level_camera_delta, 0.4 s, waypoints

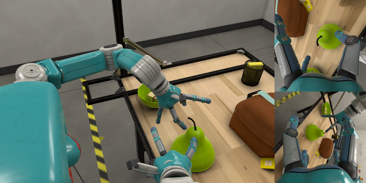R 55 506 368, 0 53 85, 88 -41 25, 126, tips 0 -73 123, 72 0 123, 0 72 123, -72 0 123. L 129 575 579, 57 82 -7, -15 2 -99, 95, tips 0 55 123, 96 0 108, 0 -54 124, -96 0 108. Camera 780, -3 63 78, 100 5 0

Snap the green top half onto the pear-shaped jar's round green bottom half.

R500500500500500500500 L508514496498500503501t500500500i501500500m500500500r499500500
